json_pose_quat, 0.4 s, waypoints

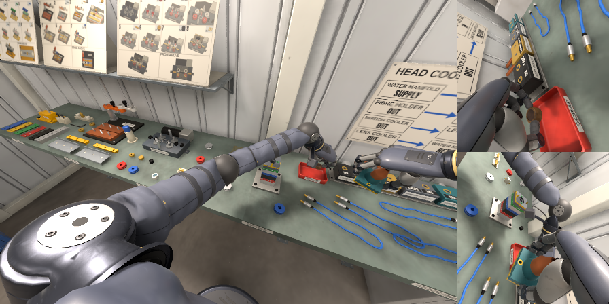R 562 -143 200, 30 5 -95, 20 97 11, 52, tips 15 13 124, 24 80 126, 6 80 126, -10 43 56, -22 42 51. L 708 -32 53, 30 8 -95, -35 93 -3, 11, tips 17 -29 106, 18 -65 108, 6 -45 62, -10 -43 56, -22 -42 50. Base. Head 33 42. Camera 121 45 536, 62 41 -67, 55 -84 0
{"right": {"position": [0.562, -0.143, 0.200], "rotation": [0.149, 0.107, 0.982, 0.042], "gripper": 0.052, "thumb": [0.015, 0.013, 0.124], "index": [0.024, 0.080, 0.126], "middle": [0.006, 0.080, 0.126], "ring": [-0.010, 0.043, 0.056], "little": [-0.022, 0.042, 0.051]}, "left": {"position": [0.708, -0.032, 0.053], "rotation": [0.156, -0.180, 0.971, 0.013], "gripper": 0.011, "thumb": [0.017, -0.029, 0.106], "index": [0.018, -0.065, 0.108], "middle": [0.006, -0.045, 0.062], "ring": [-0.010, -0.043, 0.056], "little": [-0.022, -0.042, 0.050]}, "base": [0.000, 0.000, 0.000], "head": [0.578, 0.728]}

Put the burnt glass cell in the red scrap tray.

{"right": {"position": [0.562, -0.143, 0.201], "gripper": 0.037, "thumb": [0.016, 0.044, 0.117], "index": [0.023, 0.065, 0.124], "middle": [0.006, 0.065, 0.121], "ring": [-0.010, 0.042, 0.056], "little": [-0.021, 0.041, 0.051]}, "left": {"position": [0.708, -0.030, 0.030], "rotation": [0.156, -0.180, 0.971, 0.012], "gripper": 0.000, "thumb": [0.017, -0.033, 0.104], "index": [0.019, -0.060, 0.106]}}
